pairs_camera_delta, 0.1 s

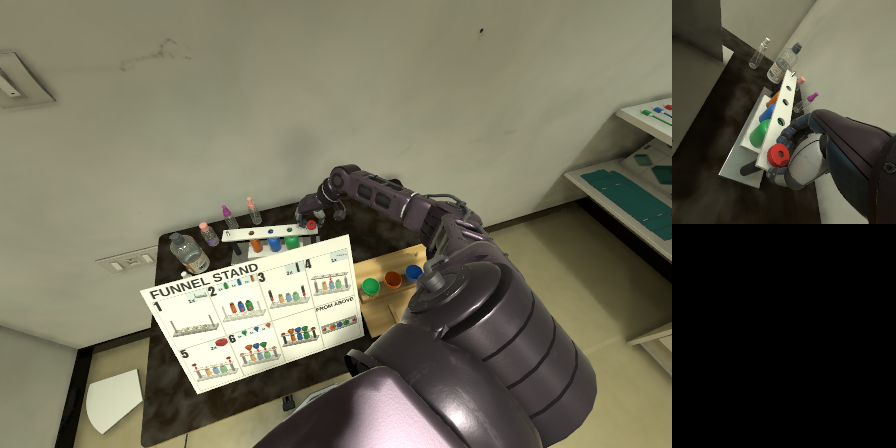R -71 0 772, 1 61 79, -99 -9 8, 30, tips 12 18 104, 20 61 105, 5 60 105, -8 34 47, -18 35 43. Base. Head -42 52. Camera 742, 0 -61 -79

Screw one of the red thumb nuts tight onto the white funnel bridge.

position x=-1 y=+0 z=-1 rotation rx=-0.6 ry=-16.0 rz=-20.1 grip=-5 thumb thumb_x=+1 thumb_y=+1 thumb_z=+0 index index_x=+0 index_y=-4 index_z=+0 middle middle_x=+0 middle_y=-4 middle_z=+0 ring ring_x=+0 ring_y=-1 ring_z=+8 little little_x=+0 little_y=-2 little_z=+7 | base forward=+0 left=+0 turn_left=+0.0 | head pan=+0.1 tilt=+0.0
